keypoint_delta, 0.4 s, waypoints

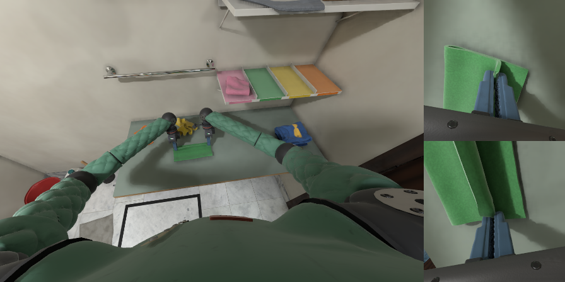R -20 810 550, 6 92 -39, -13 40 91, 3. L -242 811 510, 6 92 -39, -14 40 91, 4. Base. Head -9 54. Camera 1603, 0 82 57, 100 0 0

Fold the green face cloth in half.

R500502499503491483498507517 L499502500495506514500491482 B500500500 E500499
